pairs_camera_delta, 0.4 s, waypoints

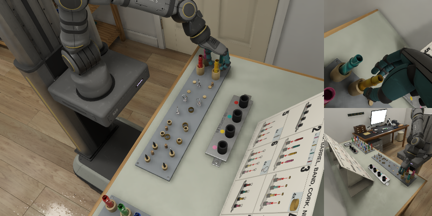R 181 -145 962, 11 58 81, 87 34 -37, 27, tips 13 19 104, 20 59 105, 5 59 105. Base. Camera 1636, -12 -58 -80

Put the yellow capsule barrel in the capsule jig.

position x=+2 y=+5 z=+7 rotation rx=+0.0 ry=+0.0 rz=-0.1 grip=-3 thumb thumb_x=+0 thumb_y=+3 thumb_z=+0 index index_x=+0 index_y=-2 index_z=+0 middle middle_x=+0 middle_y=-2 middle_z=+0 | base forward=+0 left=+0 turn_left=+0.0
